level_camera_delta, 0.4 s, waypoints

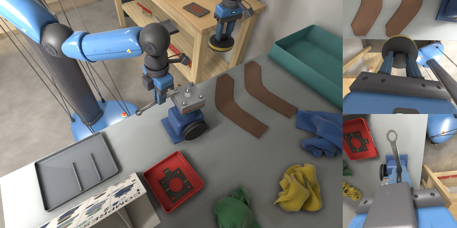R -40 513 420, 0 100 0, -59 0 81, 13. L 213 481 728, 0 100 0, -93 0 -37, 36. Base. Camera 1589, 0 82 57, 100 0 0

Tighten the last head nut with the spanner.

R492499516500532500487 L501500500500500500464
